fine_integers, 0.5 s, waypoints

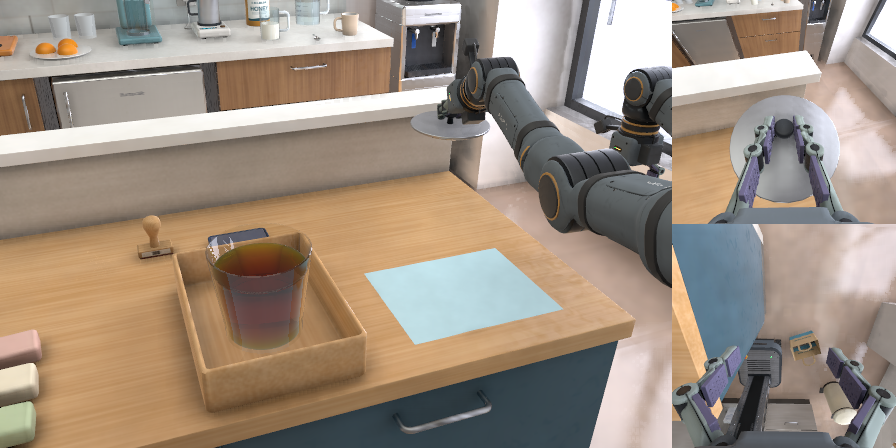R 641 -217 954, 0 0 -100, 0 -100 0, 106. L 857 41 1099, 83 -18 -52, -21 -98 0, 24. Camera -190 655 1503, 83 -30 -48, -34 -94 0
64142,-21665,95383,31415,0,-45,10594,85675,4134,109917,26360,-2780,14787,2406

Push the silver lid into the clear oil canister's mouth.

64103,-21631,95451,31401,-5,-10,10600,74914,19664,112724,27845,1634,15640,0
